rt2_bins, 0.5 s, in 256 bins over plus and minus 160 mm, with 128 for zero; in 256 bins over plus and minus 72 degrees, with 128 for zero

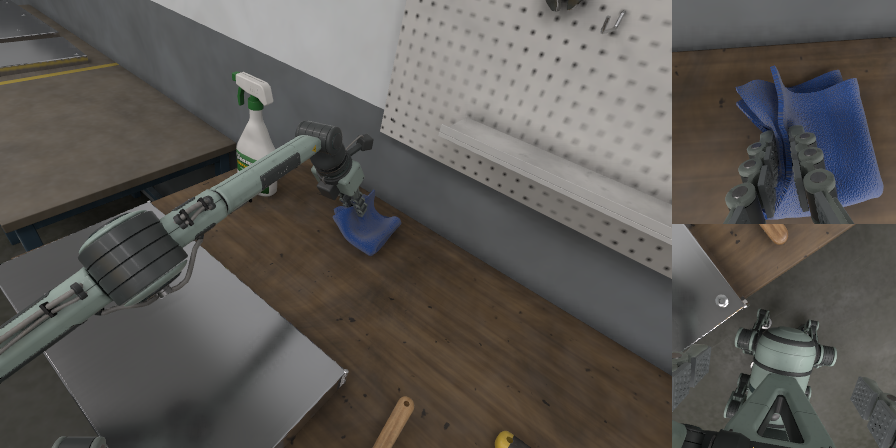R 403 57 243, 0 0 -100, 0 -100 0, 116. L 645 709 59, 40 35 -84, 78 -62 11, 11. Camera 519 39 577, 10 76 -64, 99 -4 11

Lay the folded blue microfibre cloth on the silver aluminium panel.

0 128 128 128 128 128 128 0 128 126 133 128 128 128 235
